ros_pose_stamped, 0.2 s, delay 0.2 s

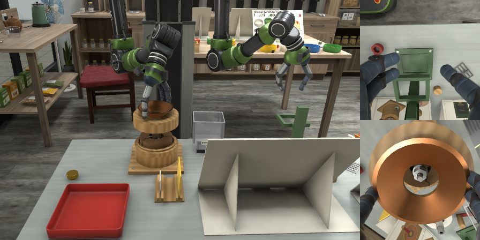R 459 -57 949, 1 0 -100, -85 52 -1, 112, tips 0 -64 146, 12 65 147, -12 65 147. L 345 453 983, 0 0 -100, 13 99 0, 55, tips 0 37 145, 12 -35 146, -12 -36 146. Base. Camera 1419 -36 1356, -90 6 -43, 6 100 1
right_pose: {position: {x: 0.4590, y: -0.0571, z: 0.9492}, orientation: {x: -0.488, y: 0.873, z: -0.001, w: 0.004}}
right_gripper: {position: 0.1121}
right_thumb: {thumb_x: 0.0000, thumb_y: -0.0645, thumb_z: 0.1458}
right_index: {index_x: 0.0115, index_y: 0.0649, index_z: 0.1468}
right_middle: {middle_x: -0.0115, middle_y: 0.0646, middle_z: 0.1471}
left_pose: {position: {x: 0.3451, y: 0.4534, z: 0.9826}, orientation: {x: 0.063, y: 0.998, z: 0.001, w: 0.000}}
left_gripper: {position: 0.0551}
left_thumb: {thumb_x: 0.0000, thumb_y: 0.0368, thumb_z: 0.1453}
left_index: {index_x: 0.0115, index_y: -0.0354, index_z: 0.1465}
left_middle: {middle_x: -0.0115, middle_y: -0.0355, middle_z: 0.1465}
base: {forward: 0.0000, left: 0.0000, turn_left: 0.000}

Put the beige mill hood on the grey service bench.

right_pose: {position: {x: 0.4516, y: -0.0846, z: 0.9919}, orientation: {x: -0.488, y: 0.873, z: -0.001, w: 0.003}}
right_gripper: {position: 0.0975}
right_thumb: {thumb_x: 0.0000, thumb_y: -0.0381, thumb_z: 0.1483}
right_index: {index_x: 0.0115, index_y: 0.0430, index_z: 0.1498}
right_middle: {middle_x: -0.0115, middle_y: 0.0435, middle_z: 0.1501}
left_pose: {position: {x: 0.3450, y: 0.4535, z: 0.9826}, orientation: {x: 0.063, y: 0.998, z: 0.001, w: 0.000}}
left_gripper: {position: 0.0555}
left_thumb: {thumb_x: 0.0000, thumb_y: 0.0370, thumb_z: 0.1453}
left_index: {index_x: 0.0115, index_y: -0.0358, index_z: 0.1463}
left_middle: {middle_x: -0.0115, middle_y: -0.0351, middle_z: 0.1465}
